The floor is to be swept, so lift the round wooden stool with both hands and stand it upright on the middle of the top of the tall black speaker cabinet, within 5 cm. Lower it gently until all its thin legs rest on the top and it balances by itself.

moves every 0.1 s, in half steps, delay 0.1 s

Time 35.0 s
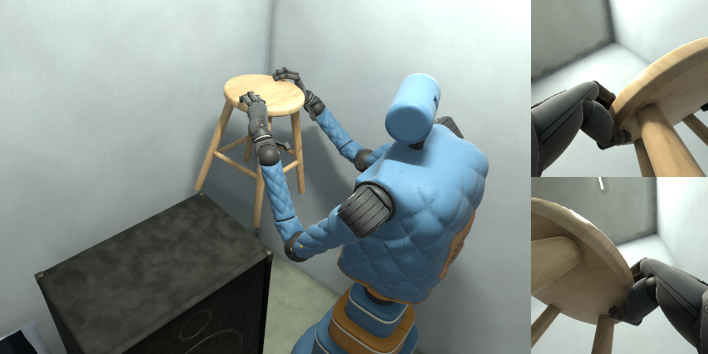C540 R516698630402487485512401507025t515521624i525562623m506563623r486563620e605755586 L491692578460516590499598483026t516482624i525440623m506438622r486439621e530764484

R480398477500506502500e488468526 L469396483498506500500e400426489
R478398469500506502500e479464520 L466396476500504500500e414424490
R479400463500508502500e475464511 L467400471500506500500e427426489
R477404454500508502500e472464506 L465404462500506500500e433426480
R474410448500506502500e472464506 L463406453500506502500e437426470
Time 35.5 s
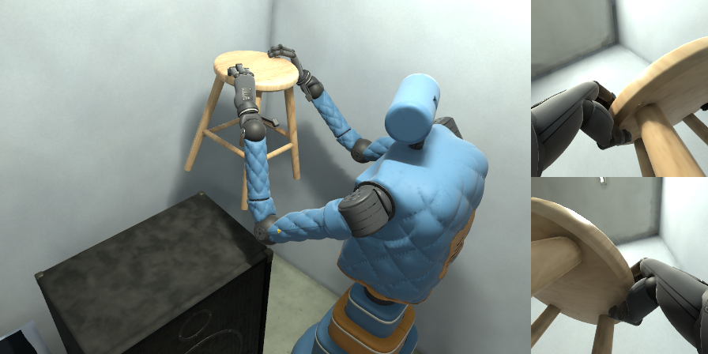C540 R509674624401487491512401507025t515521624i525562623m506563623r486563620e602747591 L481668573465516592498598482026t516482624i525440623m506438622r486439621e507744480

R472416439500506502500e472464504 L463412445498506502500e445430460
R471422433500506502500e476464505 L462420437498504500500e453434451
R475430427500506502500e482464506 L465430433500504500500
R477440428500506502500e491458523 L467440432500504500500
R482448431e510442549 L473450437
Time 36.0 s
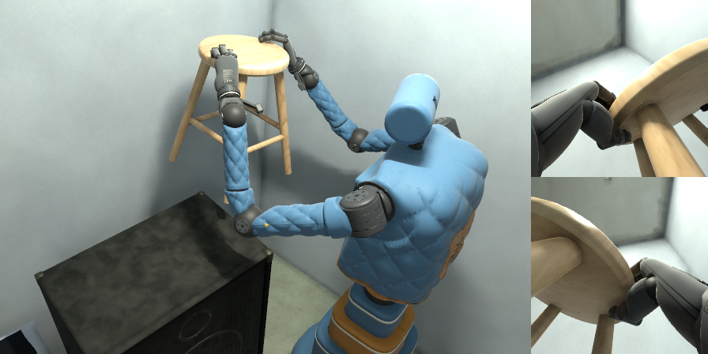C540 R499657608401487496512401508025t515521624i525562623m506563623r486563620e599737597 L469650558470517594497598481026t516482624i525440623m506438622r486439621e495728467

R488458440499504504500e517430557 L479462444500502502500
R489464445500506502500e505438534 L482468449
R489466438e482458500 L480468441500502500500
R483464419500502502500 L473468423500502500500
R477470405 L468470409
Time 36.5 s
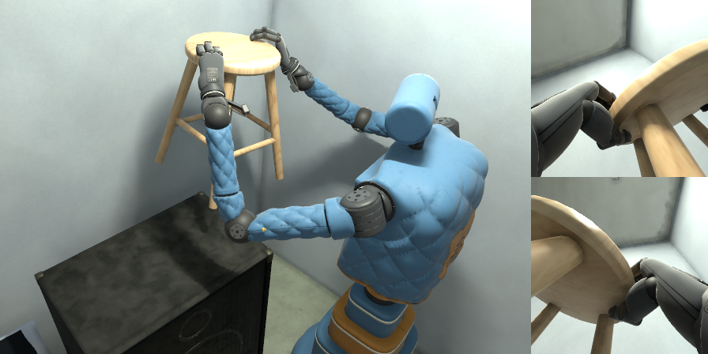C540 R492650591401487499513401508025t515521624i525562623m506563623r486563620e599722605 L461643542472517594497598481026t516482624i525440623m506438622r486439621e491723454

R476474401500502502500 L469476404498502500500
R477480405 L473482406
R478486410 L474488411
R480492410500502502500e457492444 L476494413
R481498408e464474456 L476498409498500502500
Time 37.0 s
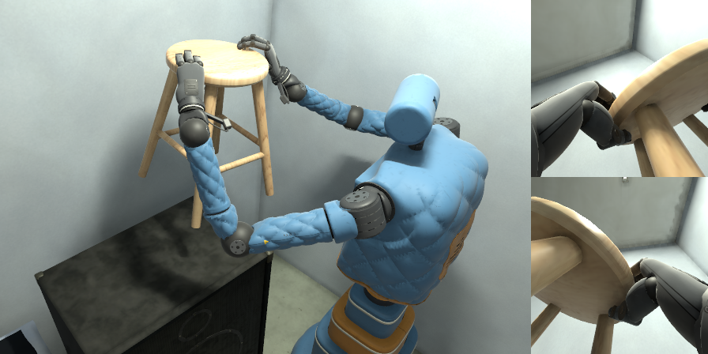C540 R483649565401487501513401508025t515521624i525562623m506563623r486563620e587718593 L451641517473518595497598481026t516482624i525440623m506438622r486439621e492721441

R479500406500500502500e467452462 L479502408
R479504408e469448461 L479506408
R480510410e471450455 L480512410
R482516412500500502500e472450449 L482518412
R485518419e471452443 L485522419
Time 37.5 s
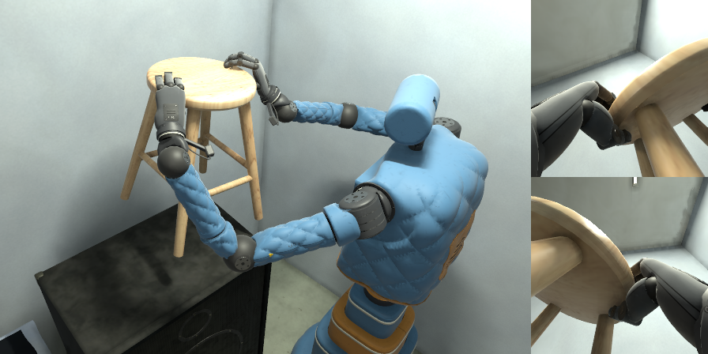C540 R475653539401487501513401509025t515521624i525562623m506563623r486563620e578705582 L443645491473518595496598480026t516482624i525440623m506438622r486439621e494723431

R486522432500498502500e475462444 L486524430
R491524447e482472451 L491526445498498500500
R495524464e484482458 L498528461
R501520478e490492469 L501526476
R502518488e494502478 L504520489
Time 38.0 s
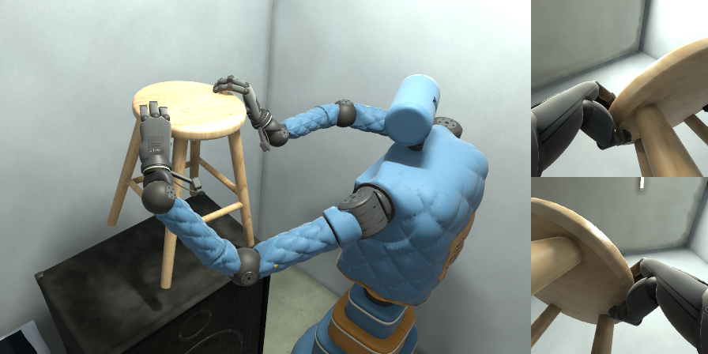C540 R470663523401486500514401509026t515521624i525562623m506563623r486563620e574699571 L438655475472518594496598480026t516482624i525440623m506438622r486439621e497727427

R505510497e494506482 L507512495
Re498502489
hold
hold
R508490500
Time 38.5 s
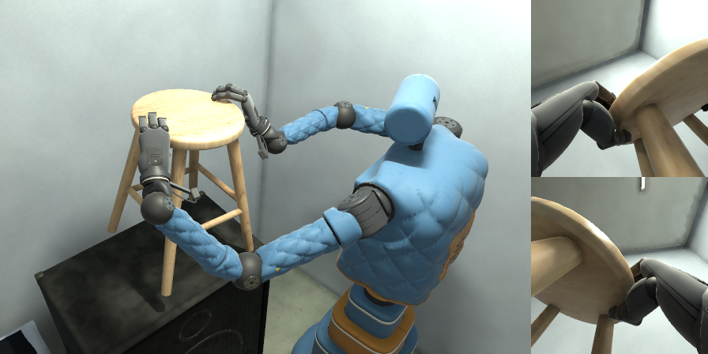C540 R469666522401486500514401509025t515521624i525562623m506563623r486563620e574700571 L437658474472518594496598480026t516482624i525440623m506438622r486439621e498729426

R508492500 L508492500
R508496502 L508496500
R508500502 L510498502
R510500502 L510498502
R510500502 L510498500
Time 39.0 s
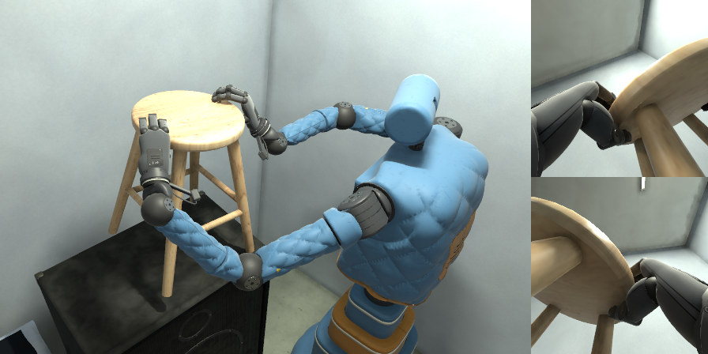C540 R469668522401487500513401509026t515521624i525562623m506563623r486563620e574701571 L437660474472518594496598480026t516482624i525440623m506438622r486439621e498731427

R510500502 L510498500496500499500
R510500502 L510498500
R510500502498500502500 L510498500
R510500502 L510500502
R508500502 L510500500
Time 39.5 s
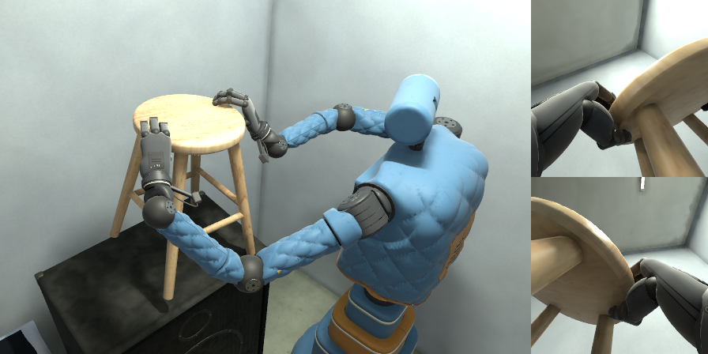C540 R470671523401487500513401510026t515521624i525562623m506563623r486563620e574703572 L438663474472519594497598479026t516482624i525440623m506438622r486439621e499733427

R508498500e498500491 L508498500
R508498500e498498491 L508496500
R506500501e496502489 L508498502
R503502503e500504492 L505500503
R505504503e499506494 L505502503
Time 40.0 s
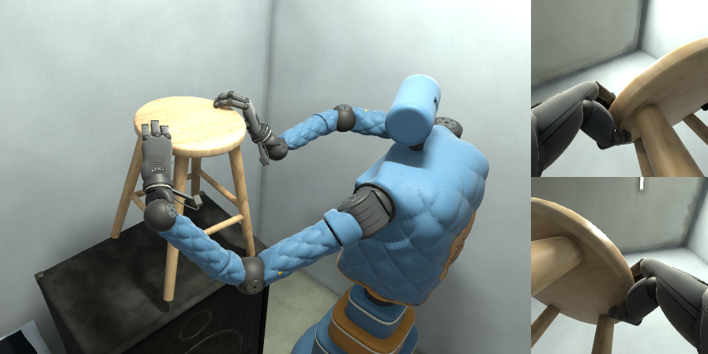C540 R470672522401486500514401510025t515522624i525563624m506564623r486564621e574703571 L438664474472519594497598480026t516481624i525440623m506438622r486439621e500734427

Re497504493
Rt504531490i499488496m500494498
R505490503 L506486501498500500500t504467490i499514495
L505486503
hold
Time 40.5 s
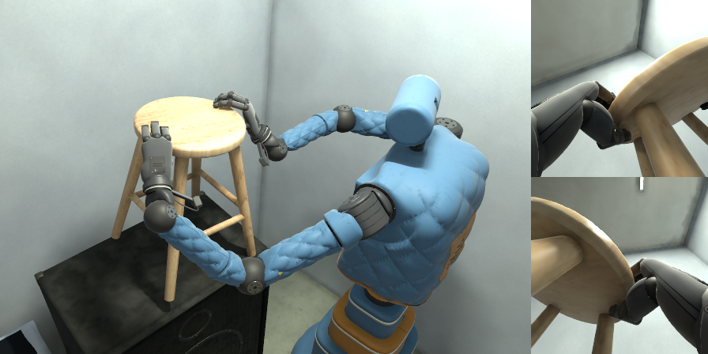C540 R470672522401486500514401510025t515522624i525564624m506565624r486565621e574703571 L438664474472519594497598479026t516481624i525439623m506437622r486438621e499734427

hold
R506492501
hold
R507498504t502518496i499494498m500497499r500497499 L508490502
R509498504t500502500i500499500m500499500r500499500
R511498506t500499500i500501500m500501500r500501500 L506490501
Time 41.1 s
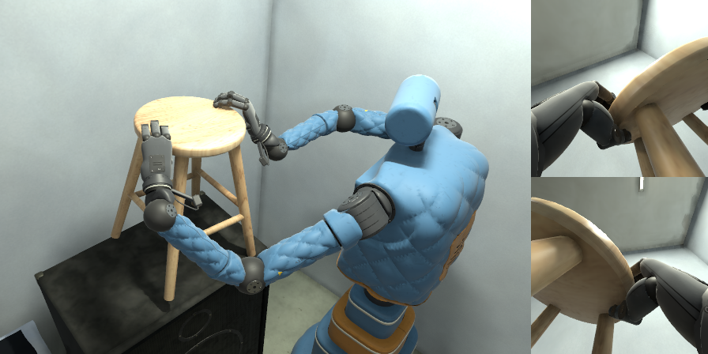C540 R471672522401486500514401510027t515521624i525564624m506565624r486565621e574704572 L438664474472519594497598480026t516481624i525440623m506437622r486438621e499734427

R514500509t500499500i500502500m500502500r500502500
R520502510t500500499i500503500m500503500r500503500 L502492498
R527502510t500499499i500503500m500503500r500503500 L499492494
R530500514t500494499i501508500m500508500r499509500 L496492491
R535500518t501490500i501514501m500513501r499513500 L492492488500500498500
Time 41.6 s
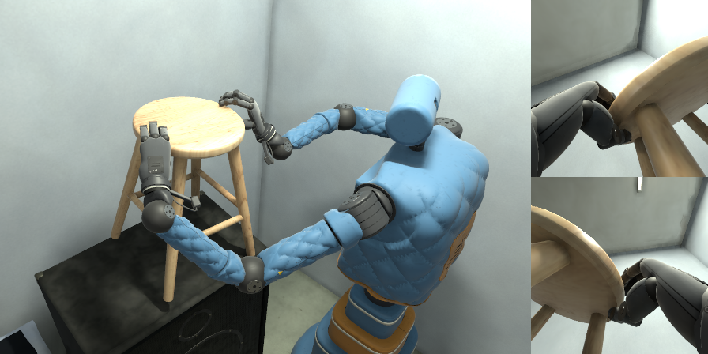C540 R475673525401486500514401510036t515518623i526569624m506570624r485570621e576705577 L437665473472519594497598479026t516482624i525440623m506438622r486439621e499733427

R539502519t501488500i502518501m500516501r499515500 L489492485t504464489i499511496
R539502519t501487500i502517500m500517500r499514500 L486494481
R537500518t501492500i501510500m500511500r499511500e515498528 L485492476500500500500
R534500515 L483488472
R530498513 L484484470500498498500
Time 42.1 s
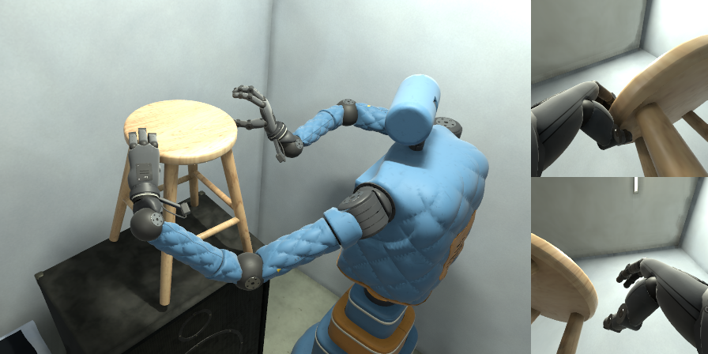C540 R484674530401486500514401510072t517502623i528591625m506591625r483591621e581706587 L430667469473518595498598481027t517482624i525440623m506438622r486440620e498730427

R526500512 L482484468r500502500
R523498509 L482482468
R521498508 L484482470r500501500
R517496506 L485484472500498500500r500499500
R512496502 L485486472500498498500
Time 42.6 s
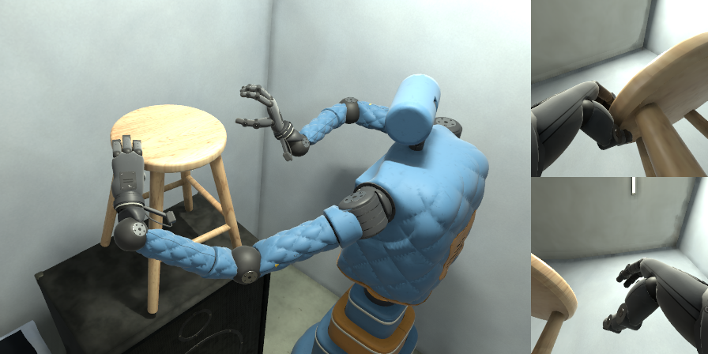C540 R489675533401486500514401510072t517502623i528591625m506591625r483591621e584707591 L423668462473517595499598483027t517483624i525441623m506438622r486439621e495723427

L484488470500498498500r500500499
L480494467501498496500r500502499
L482496468501498494500r500503499
L487496473503498497500
L492496478503498497500
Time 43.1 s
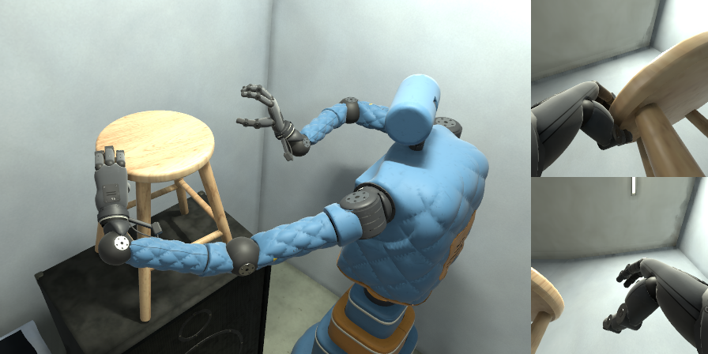C540 R489675533401486500514401510072t517502623i528591625m506591625r483591621e584707591 L415671455474514595504599486027t517483624i525441623m506438622r486440620e493714426

L494496480501500496500
L499494485500500498500
hold
hold
hold
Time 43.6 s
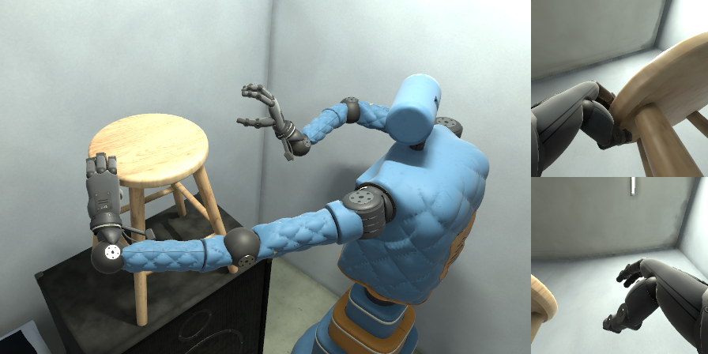C540 R489675533401486500514401510072t517502623i528591625m506591625r483591621e584707591 L413672452474513596505599488026t517482624i525440623m506438622r486439621e493707426

hold
R506496499
R508496500
hold
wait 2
L509500498t501479496i500506498r500502499
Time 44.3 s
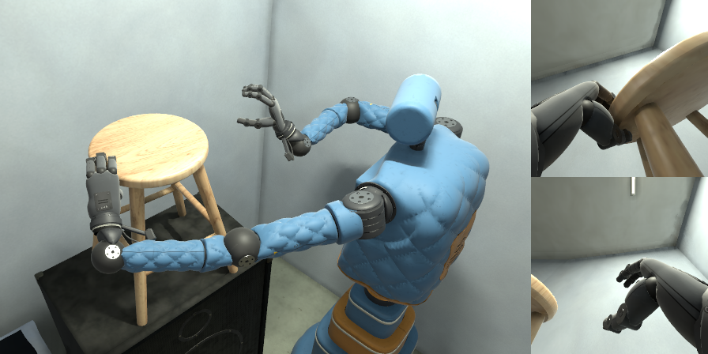C540 R489675533401486500514401510072t517502623i528591625m506591625r483591621e584707591 L413672452474513596505599488026t517482624i525440623m506438622r486439621e493707426

Lt500498500i500501500r500501500
R504496499 L509498496t500501500i500500499m500499500r500499500
L509500496t500501500i500499500m500498500
L510504500497500497500t500500499i500498500m500497500r500497500
L510504502t500501499i500497500m500497500r500497500
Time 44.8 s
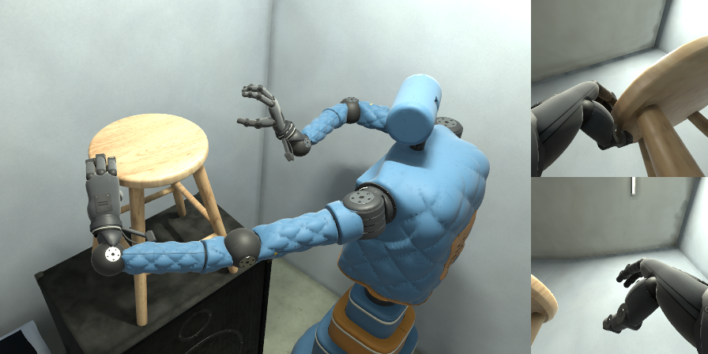C540 R489675532401486500514401510072t517502623i528591625m506591625r483591621e584707591 L413672450473513596506599488031t517485624i525438623m506436622r486437621e493708425

L513504495t500504499i501489501m500491501r499491500
L520506484t500507500i502483501m500485502r499484500
L527506467t500510500i502480501m500481502r498480500
L534508454500498500500t500511500i502482500m500482501r499485501
L543510440t500507500i501488500r499488500
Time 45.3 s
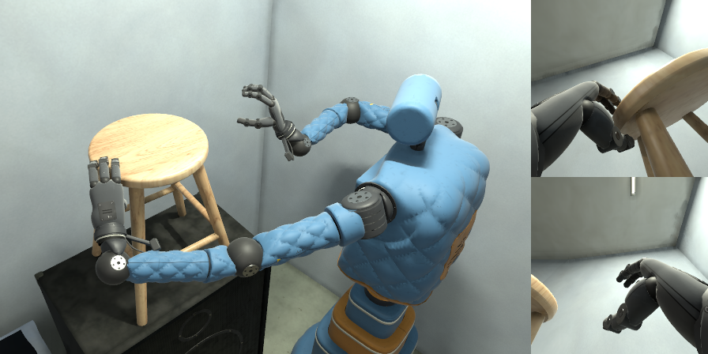C540 R489675533401486500514401510072t517502623i528591625m506591625r483591621e584707591 L418674443473514595506599487064t517495624i527415625m506414624r484416621e496714420

L548514430502498500500t500503500
L551514425502496498500
L551516425502496498500e532528458
L551514425502496500500r500499500
L551514425502496498500
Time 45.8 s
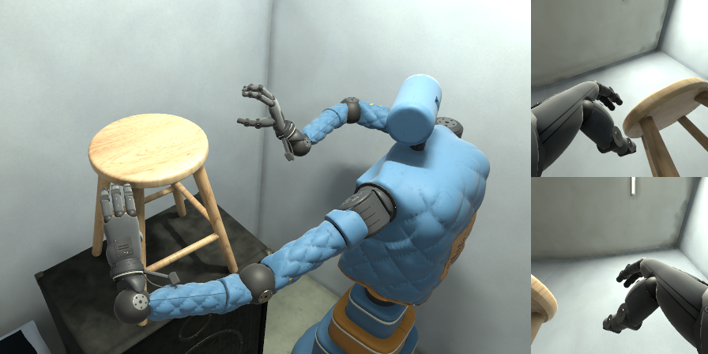C540 R489675533401486500514401510072t517502623i528591625m506591625r483591621e584707591 L430679422469512594507599490073t517498623i528409625m506409624r483409621e504723409

L549514424502494498500
L546514426504492499500
L540514437504492499500
L530512453502492498500
L518504475502494498500
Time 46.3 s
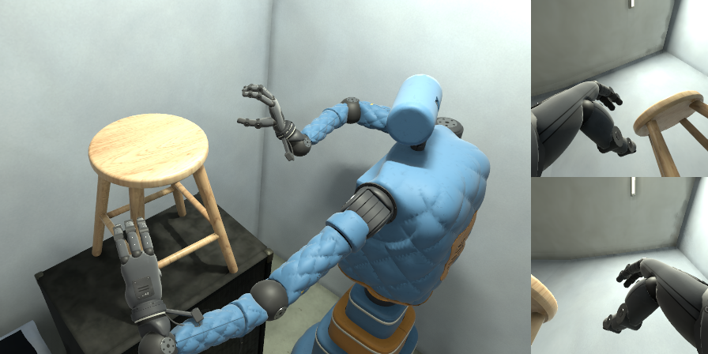C540 R489675533401486500514401510072t517502623i528591625m506591625r483591621e584707591 L440683403462509592510599494073t517498623i528409625m506409624r483409621e510728403

hold
L503498503
hold
hold
L506496499
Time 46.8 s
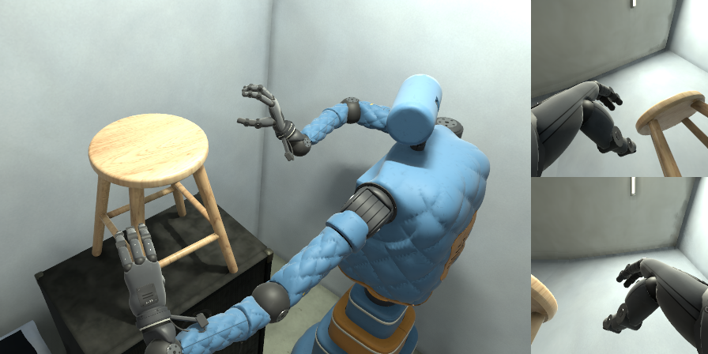C540 R489675533401486500514401510072t517502623i528591625m506591625r483591621e584707591 L440684402461509592510599495073t517498623i528409625m506409624r483409621e511729403

hold
hold
hold
hold
hold
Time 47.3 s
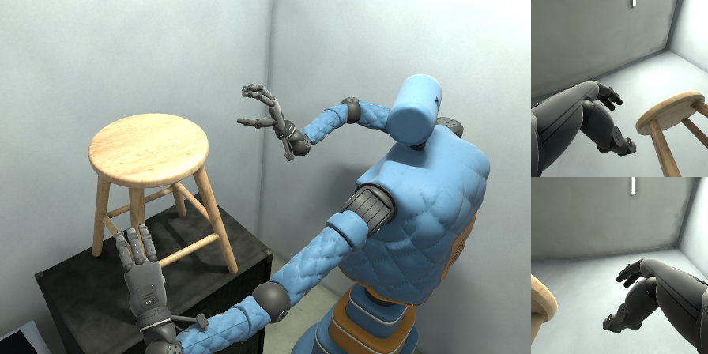C540 R489675533401486500514401510072t517502623i528591625m506591625r483591621e584707591 L440684402461509592510599495073t517498623i528409625m506409624r483409621e511729403

hold
hold
hold
hold
hold
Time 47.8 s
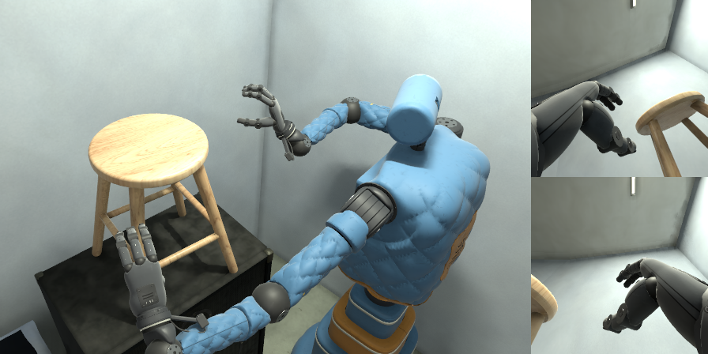C540 R489675533401486500514401510072t517502623i528591625m506591625r483591621e584707591 L440684402461509592510599495073t517498623i528409625m506409624r483409621e511729403

done
